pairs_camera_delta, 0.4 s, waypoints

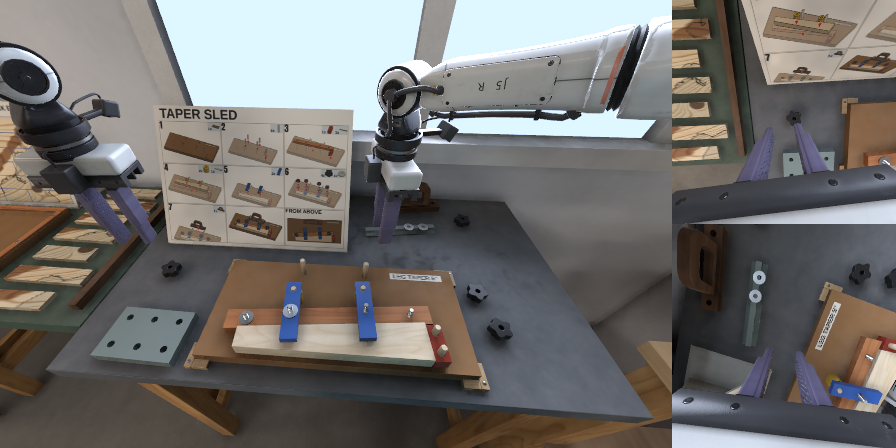R 93 11 515, -1 74 67, 11 67 -74, 38. L -365 20 463, 0 74 68, 100 -1 2, 35. Base. Camera 440, 0 -74 -67

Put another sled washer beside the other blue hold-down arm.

R: position x=+74 y=-37 z=+65 rotation rx=+0.3 ry=+1.7 rz=+1.3 | L: position x=+0 y=+0 z=+0 rotation rx=+0.1 ry=+0.0 rz=+0.0
